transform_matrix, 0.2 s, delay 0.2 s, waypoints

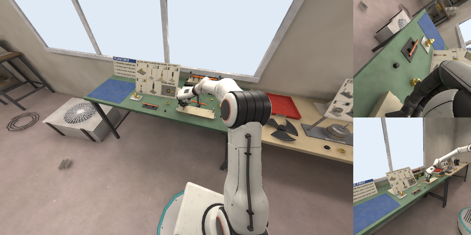R 711 369 77, 34 4 -94, -3 100 4, 0, tips 21 56 176, 34 76 178, 9 76 178, -14 61 79, -31 60 72. Base. Head 20 48. Camera 16 184 718, 63 23 -75, 34 -94 0
matrix: -0.940 -0.026 0.340 0.711 -0.013 0.999 0.042 0.369 -0.341 0.036 -0.939 0.077; gripper: 0.000; thumb: 0.021 0.056 0.176; index: 0.034 0.076 0.178; middle: 0.009 0.076 0.178; ring: -0.014 0.061 0.079; little: -0.031 0.060 0.072
base: 0.000 0.000 0.000
head: 0.347 0.839

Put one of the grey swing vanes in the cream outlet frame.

matrix: -0.941 -0.026 0.339 0.712 -0.013 0.999 0.043 0.369 -0.340 0.036 -0.940 0.078; gripper: 0.005; thumb: 0.021 0.052 0.176; index: 0.034 0.078 0.178; middle: 0.009 0.079 0.178; ring: -0.015 0.061 0.080
head: 0.344 0.839
